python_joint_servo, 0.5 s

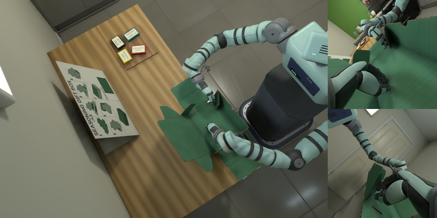R joints 44 46 -9 96 141 -85 -31, 515 -148 909, 1 62 -79, 8 78 62, 5, tips 13 31 104, 18 50 106, 3 48 105. L joints 86 29 -45 69 114 -91 -8, 596 -20 895, 0 0 -100, -8 100 0, 4, tips 13 -31 104, 18 -47 105, 4 -48 105. Torso joints 152. Base. Camera 869 200 2190, -10 -33 -94, -86 51 -9
right.servo_j([0.760, 0.809, -0.163, 1.680, 2.460, -1.485, -0.537])
right.gripper.move(0.005)
right.move_thumb(0.013, 0.031, 0.104)
right.move_index(0.018, 0.050, 0.106)
right.move_middle(0.003, 0.048, 0.105)
left.servo_j([1.494, 0.499, -0.779, 1.208, 1.996, -1.581, -0.146])
left.gripper.move(0.004)
left.move_thumb(0.013, -0.031, 0.104)
left.move_index(0.018, -0.047, 0.105)
left.move_middle(0.004, -0.048, 0.105)
torso.move(0.152)
base.move(0.000, 0.000, 0.000)

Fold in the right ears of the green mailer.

right.servo_j([0.758, 0.792, -0.183, 1.701, 2.449, -1.470, -0.522])
right.move_index(0.018, 0.049, 0.106)
left.servo_j([1.481, 0.495, -0.785, 1.206, 1.984, -1.576, -0.155])
left.gripper.move(0.008)
left.move_thumb(0.016, -0.030, 0.105)
left.move_index(0.018, -0.053, 0.106)
left.move_middle(0.003, -0.048, 0.105)
